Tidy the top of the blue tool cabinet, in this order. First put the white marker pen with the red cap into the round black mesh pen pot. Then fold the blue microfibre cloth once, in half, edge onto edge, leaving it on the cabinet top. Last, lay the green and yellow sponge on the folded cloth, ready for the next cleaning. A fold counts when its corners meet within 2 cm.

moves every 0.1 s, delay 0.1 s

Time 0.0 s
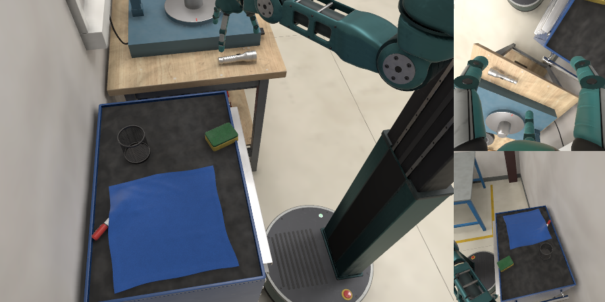C555 R497679493500600500401500483148t500416653i573542653m427542653e526618442

hold
R497499498500499500500
R486497493500496501500
R467493482501490503500e485500487
R447488469501483505500e477502476
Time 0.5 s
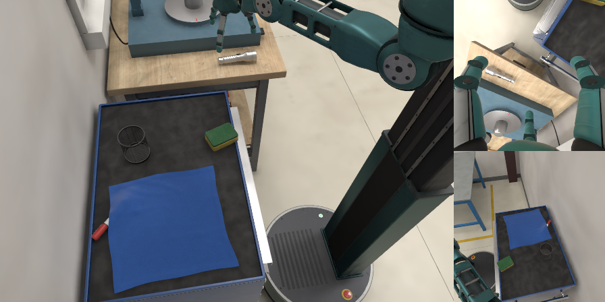C555 R491677490498600500403498477148t500416653i573542653m427542653e523617439

R431484454502477506500
R421481439502473507500
R418478426502470508500
R422476418501469508500
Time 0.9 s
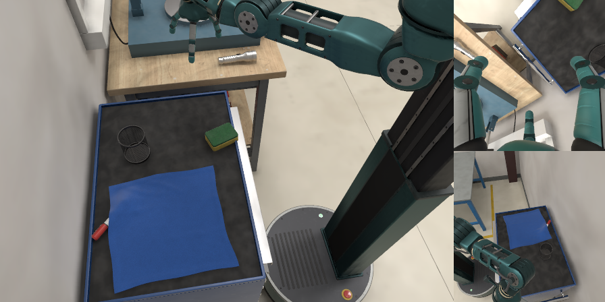C555 R464671469490600500416492447148t500416653i573542653m427542653e513618428

R433477415501470508500
R444477418501473507500
R459482429501478506500
R471486447500483505500
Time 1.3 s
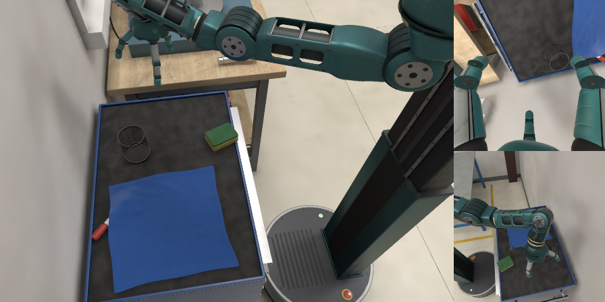C555 R436660430480598496449486415148t500416653i573542653m427542653e502615402

R485493468500490503500
R494496488
hold
R500500502499500500500
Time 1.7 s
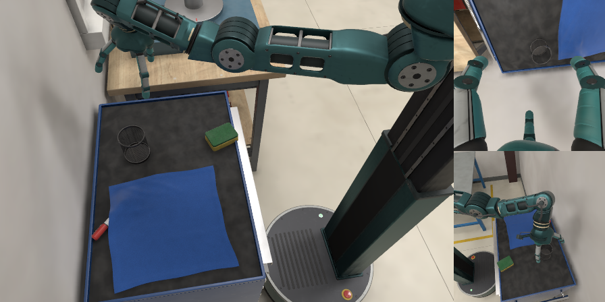C555 R433658421478597494457485411148t500416653i573542653m427542653e501616397

hold
R500500498t500503500i498499500m502499500
R498501488501496502500t500508500i493496500m507496500
R495502477501492503500t500512500i490494500m510494500
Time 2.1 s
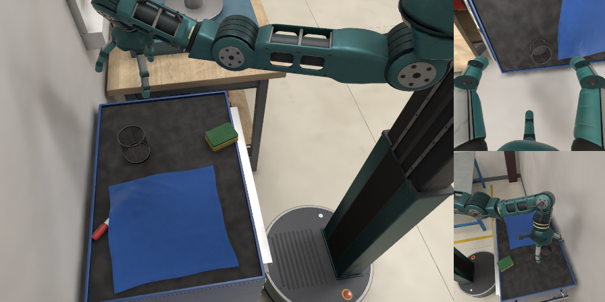C555 R432658420477597493459484410145t500419653i570540653m430540653e501618396

R491503466502488503500t500510500i490495500m510494500
R488503459502486504500t500508500i491495500m509495500
R486503452503484506500t500505500i491495500m509495500
R486504449503483506500t500505500i491495500m509495500
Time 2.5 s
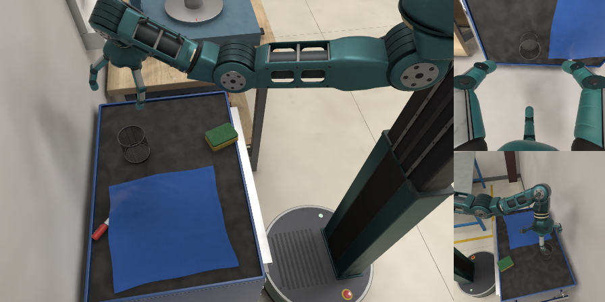C555 R428660403473596491478485404118t500432653i558533653m442533653e501627387

R486505448503482506500t500506500i491495500m509495500
R486506448502482506500t500507500i491495500m510494500
R485505447502482506500t500508500i490494500m510494500
R486505448502482507500t500508500i490494500m510494500
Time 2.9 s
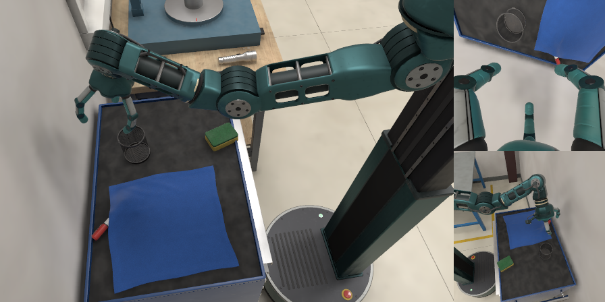C555 R422662381468594487505488401095t500440653i547527653m454527653e502632375

R487504447502482507500t500508500i490494500m510494500
R487504448502483507500t500508500i490494500m510494500
R486504448502483507500t500508500i489494500m511494500
R486505450502483507500t500510500i489494500m511494500
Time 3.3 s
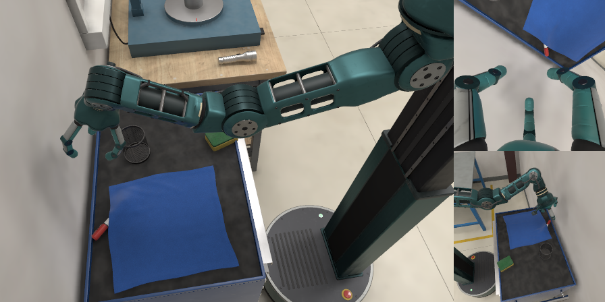C555 R417664359463591481531493405070t500450653i535520653m466520653e504635365

R487504453502484507500t500512500i489494500m511494500
R488502459502486506500t500512500i495497500m505497500
R491501467501489505500t500513500i495497500m505497500
R493501474500492504500t500513500i496498500
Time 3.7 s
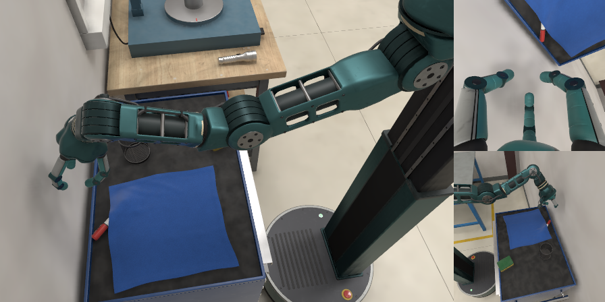C555 R413665342460589476549499413048t500462653i526515653m475515653e505633359

R496501486500496503500t500504499i493496498m507496498
Rt500512495i482490492m517490492
Rt500503499i498499499m502499499
Rt500509498i494496497m506496497
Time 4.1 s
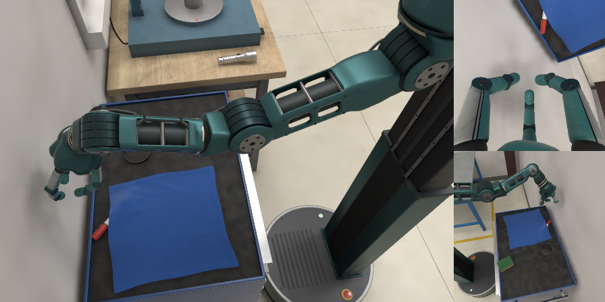C555 R412665337458587474553500415019t500477650i513508649m487508649e506632356

Rt500498503i509505504m491505504
hold
R500501500t500496502
R500505500e500504500
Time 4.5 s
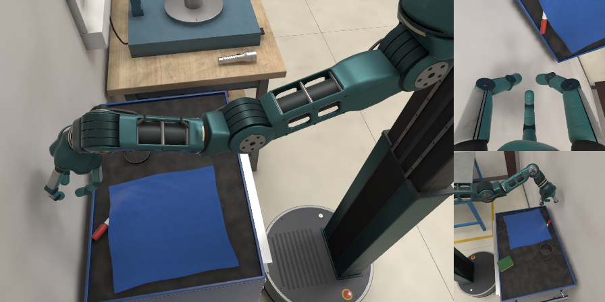C555 R411665337458587474553500415032t500475653i521512652m479512652e506632356

R501511500e500511500
R501517500e499517500
R500521499e500520500
R499523499e500521500
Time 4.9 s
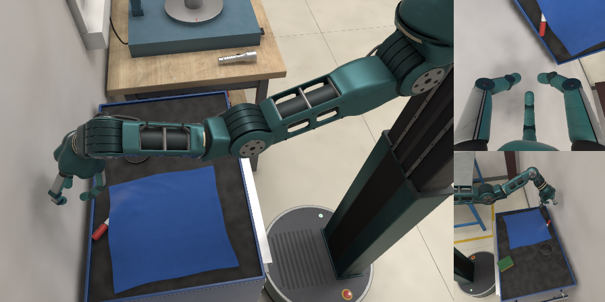C555 R412671337458587474553500415034t500474653i522513653m478513652e506636356

R500524500e500522500
R500521500e500520501
R500518501e500518501
R500517500e499517500
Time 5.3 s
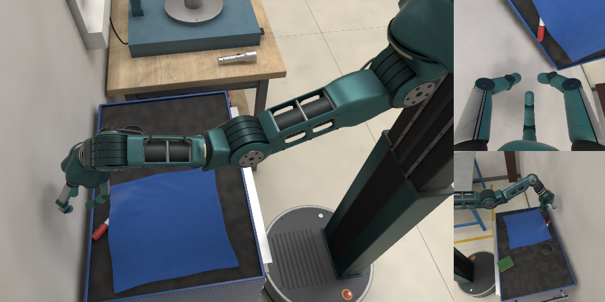C555 R412680337458587474553500415034t500474653i522513653m478513652e506645356

R500518500e499518500
R500518500e499519500
R500520500e500520500
R500518500e500519500
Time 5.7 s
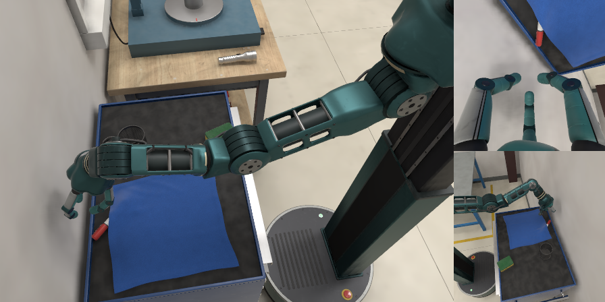C555 R412689337458587474553500415034t500474653i522513653m478513652e506655356

R500519500e500520500
R500520500e500521500
R501522500e500521500
R500518500e500518500
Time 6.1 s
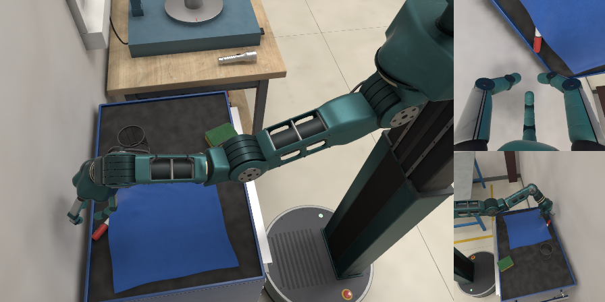C555 R412697337458587474553500415034t500474653i522513653m478513652e506664356

R500517500e499518500
R500519500e499520500
R500521500e500521500
R500521500e500520500
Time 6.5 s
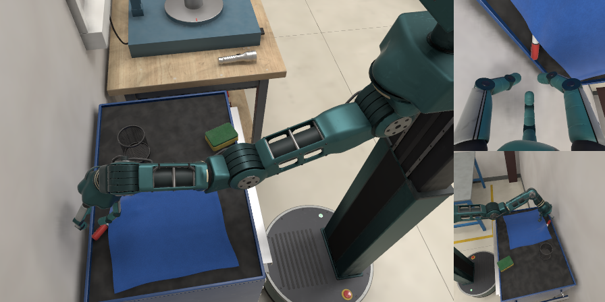C555 R412706337458587474553500415034t500474653i522513653m478513652e506672356

R500519500e500519500
R500517500e499518500
R500512500e499516500
R500506500e499509500
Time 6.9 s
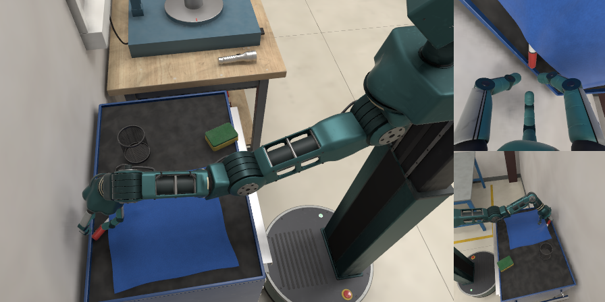C555 R412712337458587474553500415034t500474653i522513653m478513652e506678356

hold
hold
hold
hold
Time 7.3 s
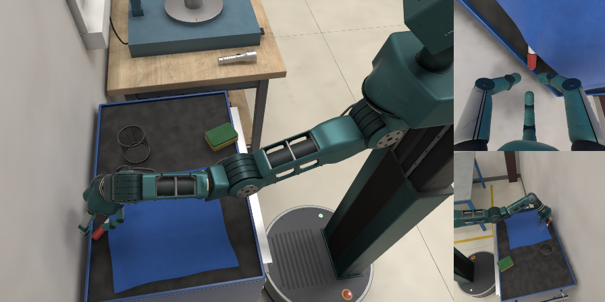C555 R412713337458587474553500415034t500474653i522513653m478513652e506680356

R500503500
R498511500500499499500
R495520500
R495525500
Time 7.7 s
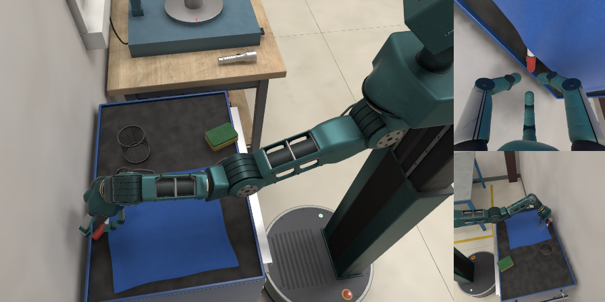C555 R411716337459588474554500416034t500474653i522513653m478513652e506680356

R497525499
R499520499
R499513499
R500507500
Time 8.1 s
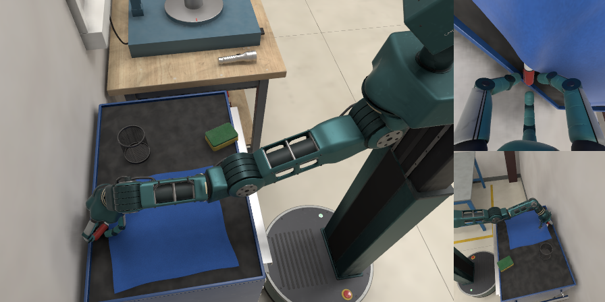C555 R410725337459588474554500416034t500474653i521512652m478513652e506680356

hold
R500503500i502501501
Ri503502501
hold
Rt500504500i500500501m502499500
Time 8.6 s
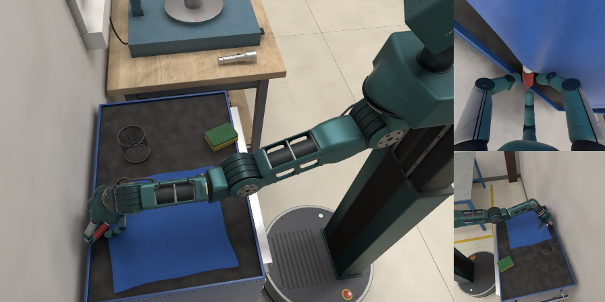C555 R410726337459587474554500416033t500474653i520512652m478513652e506680356

Rt500506500i498499501m504497500
Rt500506500i497499501
Rt500506500i497498501m505497500
R499502500t500506500i497498501m505497500
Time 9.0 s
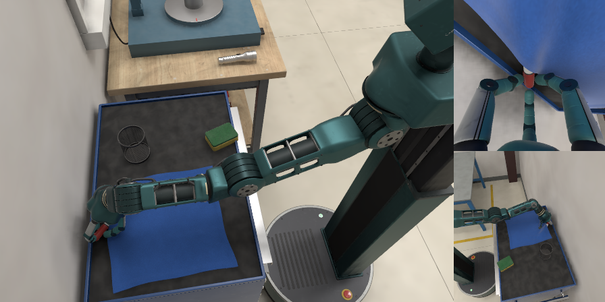C555 R410726337459587474554500416023t500481653i517510652m482510653e506680356

Rt500503500i497498501
Rt500500499i501501500m505497500
Rt500503499i499499499m502499499
R500503500t500506498i494497497m506497497
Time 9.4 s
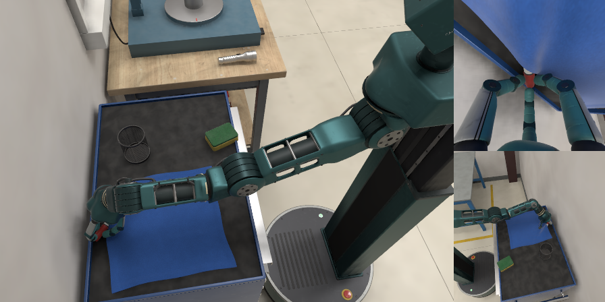C555 R410726337459587474554500416018t500483653i516509652m486508653e506680356

Rt500508498i492495497m507496496
R500503500t500507497
Ri493496497
hold
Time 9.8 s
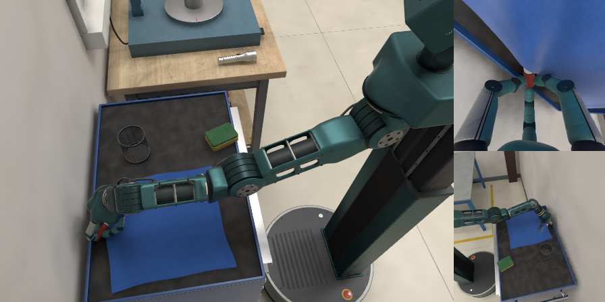C555 R410726337459587473554500416015t500486652i514508652m486508652e506680356

Rm507496497
hold
hold
R500500500
R500497499500500500500
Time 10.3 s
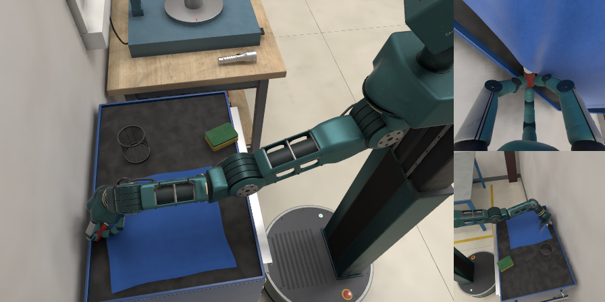C555 R410726336459587473554500416014t500486652i514508652m487508652e506680356

R499493498497499501500
R499490497494499503500i493496497
R499489497493500504500
R499491497494500504500
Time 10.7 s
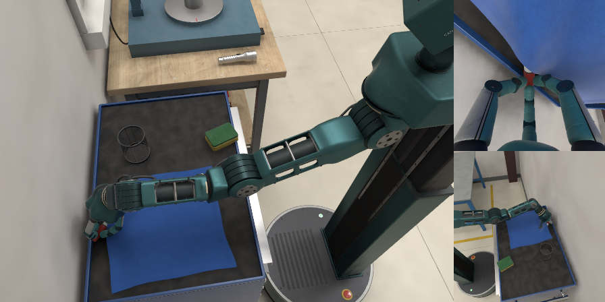C555 R409723335457585468555497416009t500486652i514508652m492504650e507684358

R498494498496500503500
hold
Rt500506497i492496496m501499499
hold
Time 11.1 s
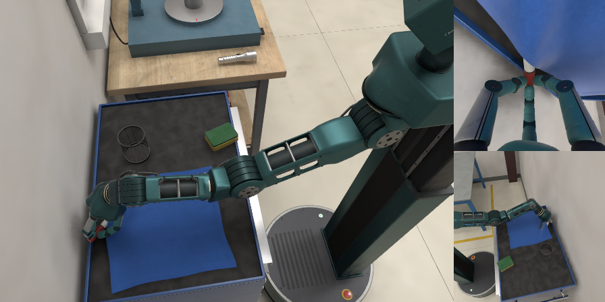C555 R409721334454582464555494417009t500486652i514508652m493504649e507686358

R501499500
R501496499497499502500
R501494497494498504500
R501493498491497505500
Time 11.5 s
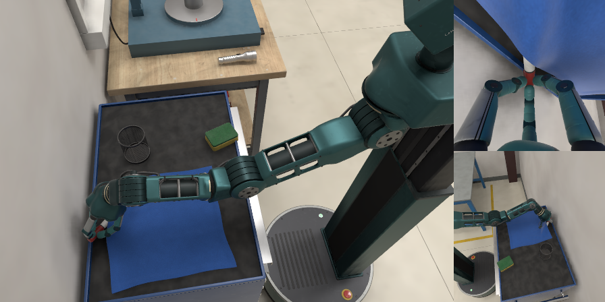C555 R409720334453580462556493417008t500486652i514508652m493504649e508689359

R501491497489496507500
R502490496487496508500
R502489495486495509500
R502488494485495510500
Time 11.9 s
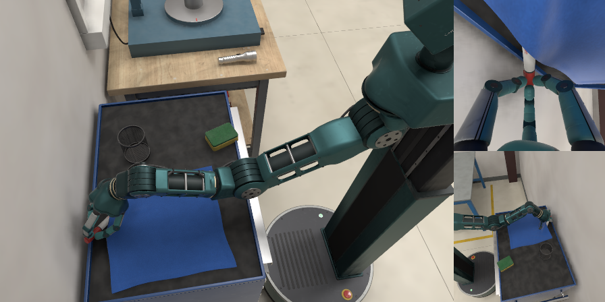C555 R409715332448567447561485422008t500486652i514508652m493504649e511697364

R502487493484496510500
R501487494484496509500
R501487494484496509500
R501488494484497509500
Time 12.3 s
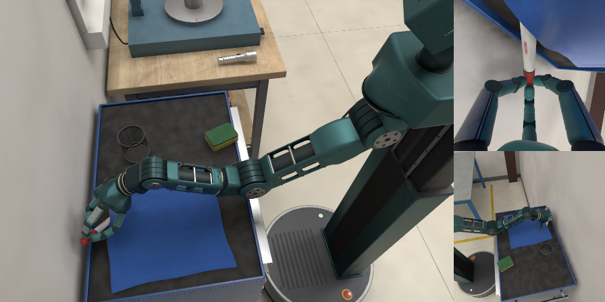C555 R410709329445546430568477431008t500486652i514508652m494504649e514704368

R501490494484497509500
R501490494484498509500
R502490495483498509500
R501486495484498508500
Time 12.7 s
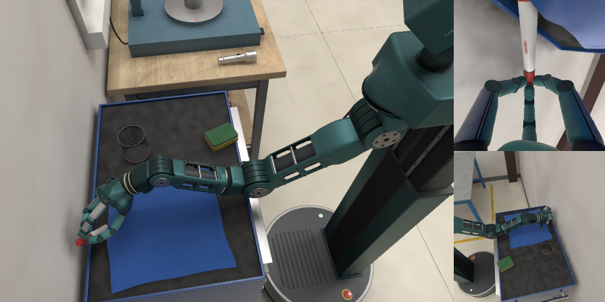C555 R410705326443524421573471438008t500486652i514508652m494504649e517708370

R500482494486498507500
R501480493489498506500
R502482493492498505500
R501488495496499503500
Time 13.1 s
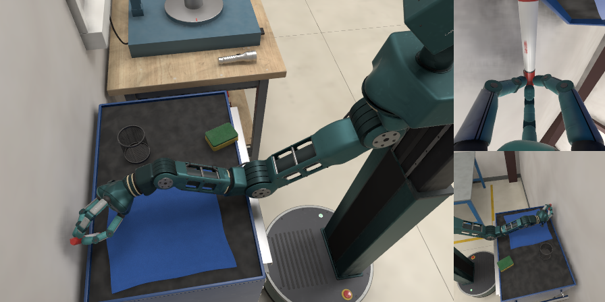C555 R411696324445500417578467448008t500486652i514508652m494504649e519711371

R500495498498500501500
hold
hold
R503491502
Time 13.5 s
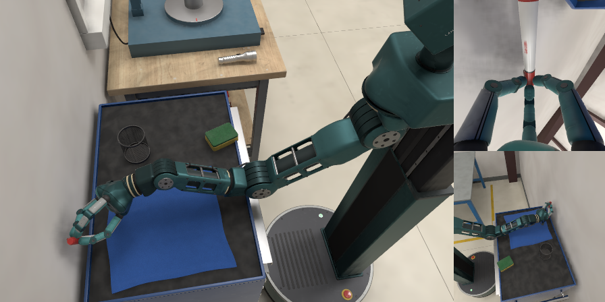C555 R411694323445497417579467449008t500486652i514508652m494504649e519710371

R505482505
R506475513500501500500
R507474521500502499500
R507477533499503498500
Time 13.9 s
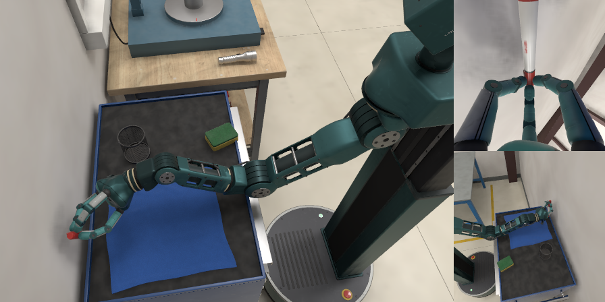C555 R413686326444497417579466448008t500486652i514508652m494504649e518710373

R507482543499504497500
R505487548498505496500
R504489549498505496500
R503491550498505496500
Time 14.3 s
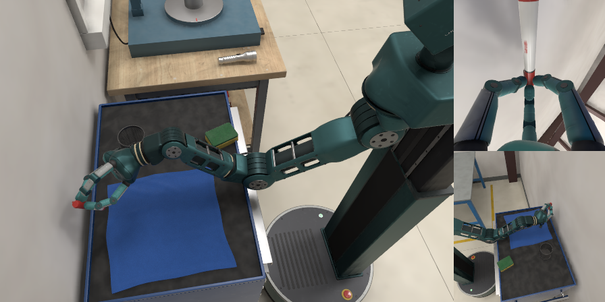C555 R415679344438498421573461444008t500486652i514508652m494504649e518710381

R503491550498505496500
R503491549498505496500
R502490549499505497500
R502489548499505497500
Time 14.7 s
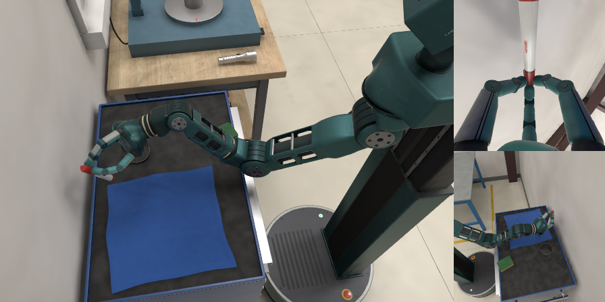C555 R415676363433500425567456440008t500486652i514508652m494504649e517709389

R502490548498505497500
R503490547498505496500
R503492547499504496500
R504494543499504497500
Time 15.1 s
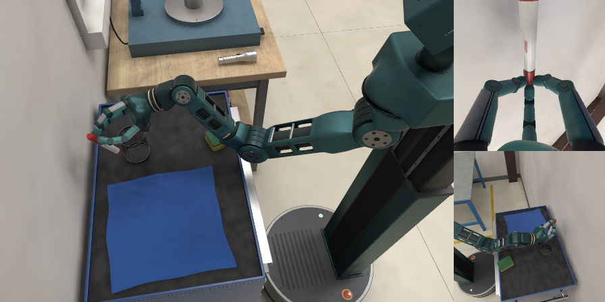C555 R416671386428502431559451436006t500488651i512507651m494504649e516704402

R504499537499504498500m501499500
R503505525t500502500
R499499491500499500500t500500503i501501503m498501504
R498497482
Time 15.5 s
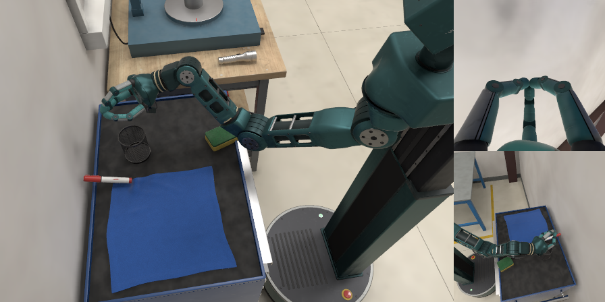C555 R417671399425503434556449434001t500491650i508505649m493504649e517703407

Rt500502501i500500502m500500502
Rt500505500i497498500m503498500
Ri496498500m504498500
Ri496498500m504498500
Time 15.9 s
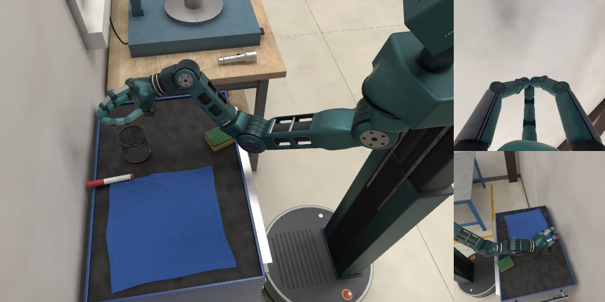C555 R416670394426503433557449435001t500492653i508505652m492505653e517703405

Ri496498500
Rt500493503i504503503m495503503
Rt500471507i520512506m480512506
R500500500t500443505i545526505m455526505
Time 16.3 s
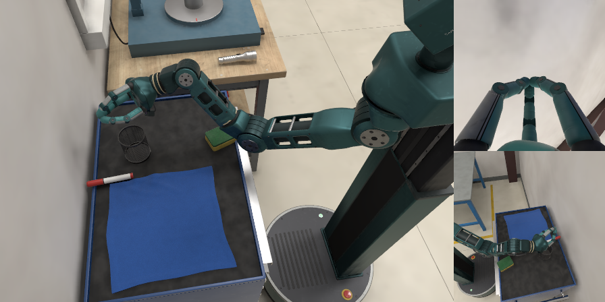C555 R416670394426503433557449435005t500489655i509505655m490505655e517703405

Rt500440498i557533497m443533497
Rt500457494i544526494
Rt500476493i527516492m473516492
Rt500488496
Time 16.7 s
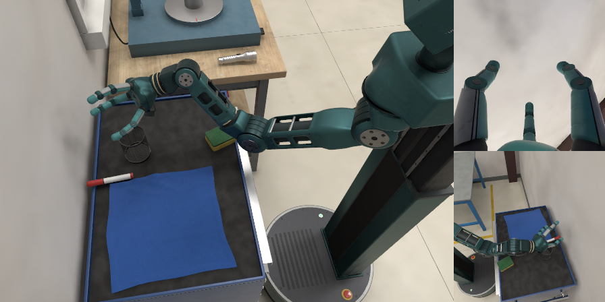C555 R416671395426503433557449435126t500428657i561535657m439535657e517703405

Rt500493497
R500500500t500499499i501500499m499500499
R498504499503500499500t500515500i495497500m505497500
R495509497506500497500t500516500i490494500m510494500
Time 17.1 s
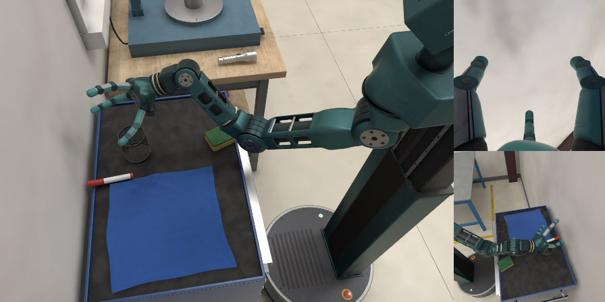C555 R416671394426504433557450435148t500417653i572541653m428541653e516702405

R493514495509500495500t500511499i490494500m510494500
R493519493512499493500t500505499i491495499m509495499
R494522492514499491500t500503500i491495500m509495500
R494522493515498490500t500504500i490494500m510494500
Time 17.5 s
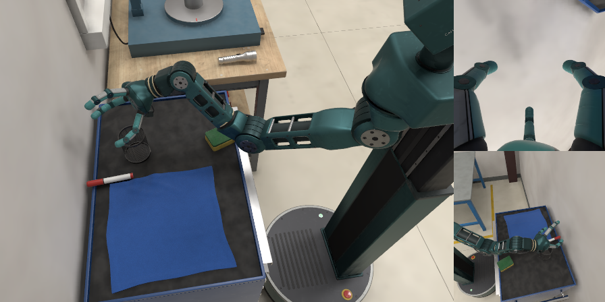C555 R414676393427516434554454429122t500432652i560535653m440535653e515701403

R495522493516498491500t500505500i489494500m511494500
R496522494516497491500t500507500i490494500m510494500
R497521494516497490500t500508500i490494500m510494500
R498520494516497490500t500508500i490494499m510494499
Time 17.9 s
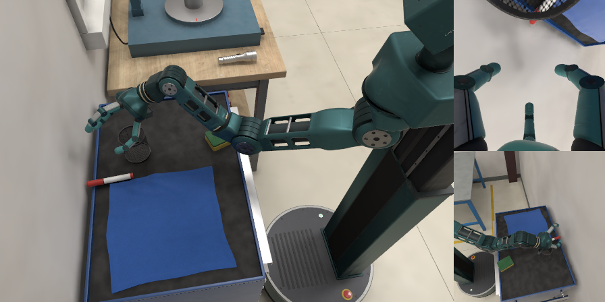C555 R412688390434543438551466421096t500439653i547527652m453527653e510696398

R499520493516497490500t500508500i490494495m510494495
R500520493516496490500t500508500i490494490m510494490
R500518494515496490500t500509500i489494486m511494486
R501517494515496490500t500512494i490494489m510494489
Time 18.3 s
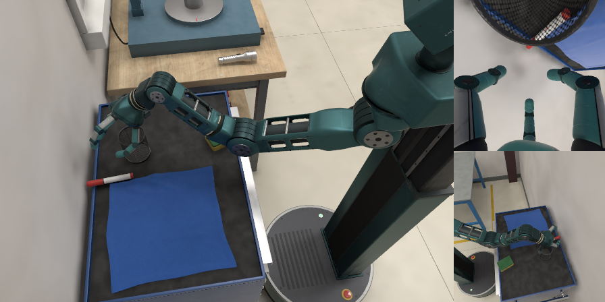C555 R412696387443563447552476418072t500448653i535520648m465520648e508692394

R502516495515495491500t500512491i491495494m509495494
R503515496515495491500t500511487i497498498m503498498
R504515496515495490500t500512489i497498499m503498499
R504514495515495490500t500510493
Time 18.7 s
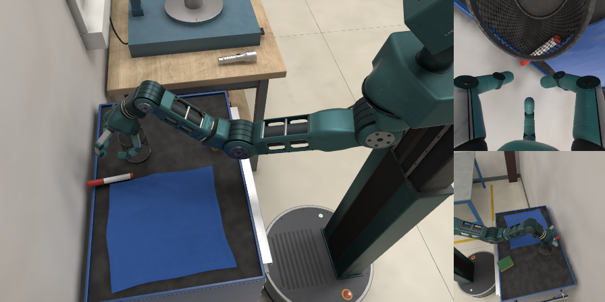C555 R413704386458582461555489417044t500465641i525514637m476514637e505687388

R505513496515494490500t500505499i498499499m502499499
R506511497515494490500t500500503i491495495m509495495
R507510498515494490500t500494502i499500500m501500500
R507509498515494491500t500500498
